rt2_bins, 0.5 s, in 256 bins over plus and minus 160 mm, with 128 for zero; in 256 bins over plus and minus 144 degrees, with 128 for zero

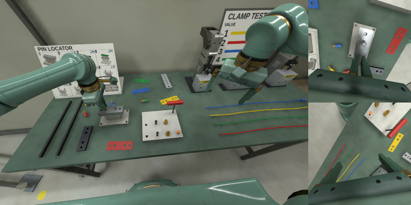R 400 -302 214, 0 0 -100, 63 78 0, 110. L 468 203 111, 0 0 -100, -100 -1 0, 9. Base. Camera 149 -7 500, 63 -6 -77, -9 -100 0

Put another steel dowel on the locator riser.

0 128 128 128 128 128 128 0 128 128 127 128 128 128 179 128 128 128
